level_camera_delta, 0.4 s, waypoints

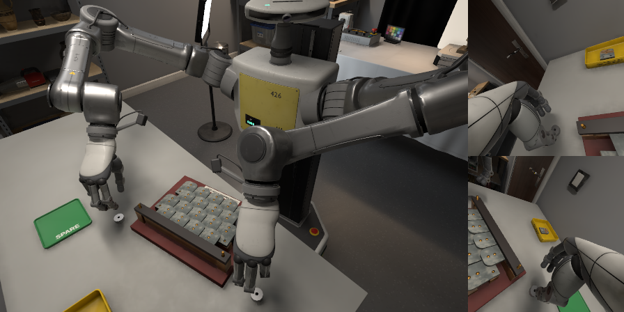R -311 488 445, 0 100 0, -14 0 -99, 38, tips 14 24 134, 26 77 135, 7 78 135, -11 43 71. L 8 490 258, -1 100 1, 14 -1 99, 37, tips 14 -24 134, 25 -77 135, 7 -77 135, -11 -44 71. Base. Camera 589, -2 64 77, 100 4 0

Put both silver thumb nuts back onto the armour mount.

R478541503500487500501t500500500i500501501m500499500r500500499 L518543485500487499501t500501500i500501500m499499500r500500499 B500500500
